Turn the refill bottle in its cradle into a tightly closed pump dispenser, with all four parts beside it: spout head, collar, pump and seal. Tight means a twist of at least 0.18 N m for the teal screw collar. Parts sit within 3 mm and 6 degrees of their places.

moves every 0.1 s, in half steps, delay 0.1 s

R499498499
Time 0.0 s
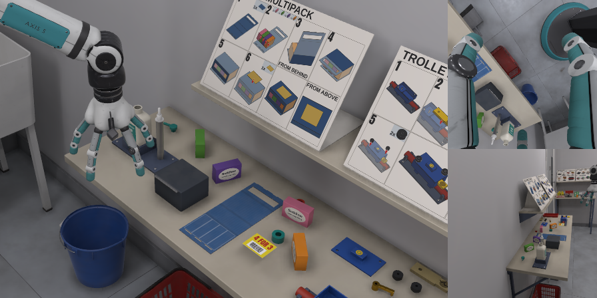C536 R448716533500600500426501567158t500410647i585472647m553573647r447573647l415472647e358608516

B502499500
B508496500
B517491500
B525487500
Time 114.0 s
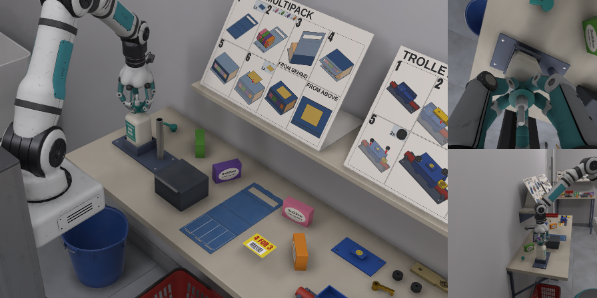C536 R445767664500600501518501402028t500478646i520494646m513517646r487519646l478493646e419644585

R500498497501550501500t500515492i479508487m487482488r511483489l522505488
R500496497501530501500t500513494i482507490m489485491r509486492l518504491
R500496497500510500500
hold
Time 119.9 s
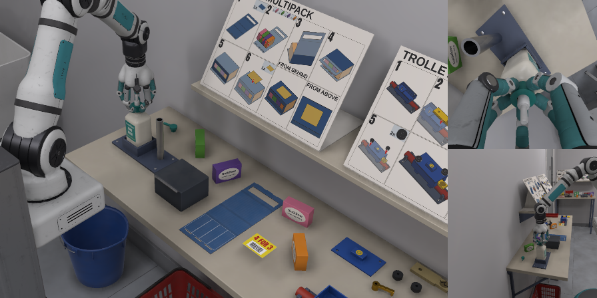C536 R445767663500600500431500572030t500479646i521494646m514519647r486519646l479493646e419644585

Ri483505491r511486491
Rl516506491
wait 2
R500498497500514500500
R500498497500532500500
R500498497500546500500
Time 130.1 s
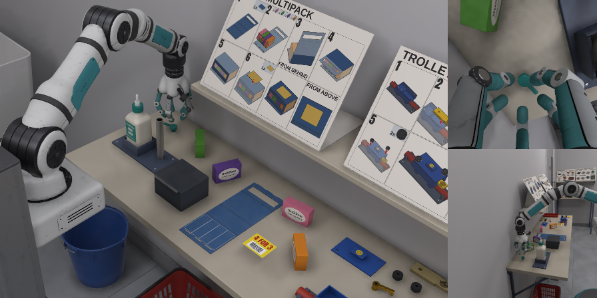C536 R472792690501600500416501554046t500469646i529491647m519525647r482525647l471491646e435676609

hold
R500498497
hold
R500500497501498501500
R497506497
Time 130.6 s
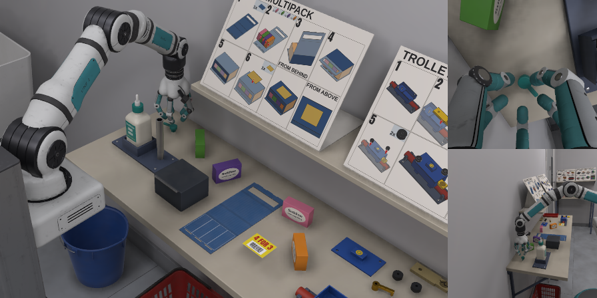C536 R472793690501600500415501552046t500469646i529491647m519525647r482525647l471491646e435677610

R496514498500496500500
R494522500
R494526500501496499500
R497526500501496499500
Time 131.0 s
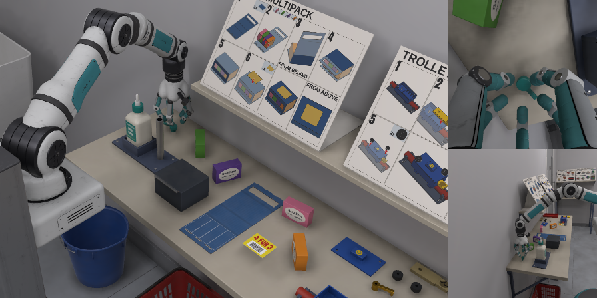C536 R472796690500600500413500550046t500469646i529491647m519525647r482525647l471491646e435679611

R499526499
R500524497
R500518497
hold
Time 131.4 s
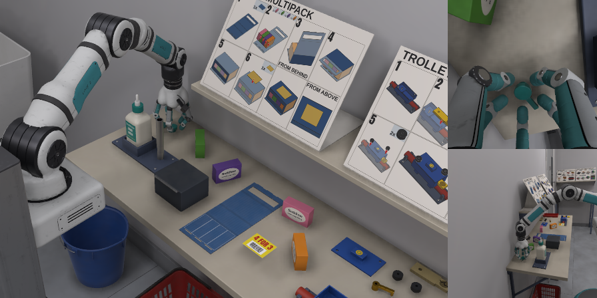C536 R471802690501600500412501548046t500469646i529491647m519525647r482525647l471491646e436683612

hold
hold
Rt500503500i497501500m497497500r502497500l503500500
R500500497t500506500i493502500m495494500r504494500l506502500
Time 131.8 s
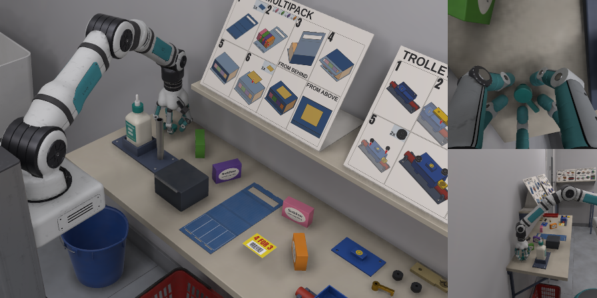C536 R471803690501600500413501548046t500469646i529491647m519524647r482525647l471491646e436683612

Rt500509500i490503500m494492500r506492500l509503500
Rt500510500i489504500m493491500r506491500l511503500
Rt500510501i494502500m496495500r503495500l507502500
Rt500504500i494502499m496495499r503495499l505502499
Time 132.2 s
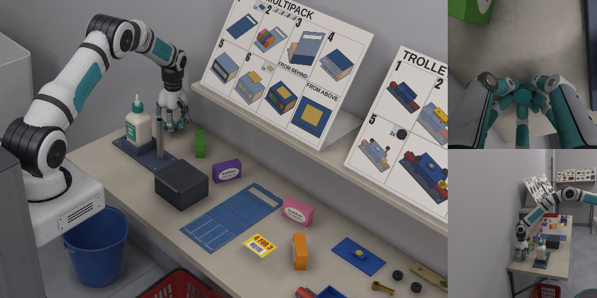C536 R471804690501600500413501548025t500480647i519494647m512516647r488517647l480494647e436684612

R499498496t500501498i495502497m496495497r503496497l504501497
Rt500506495i488504493m492489493r508490493l511503494
R500498497t500511493i483505490m489485489r511486490l517505490
Rt500512494i482506490m489485489r511485490l518506490
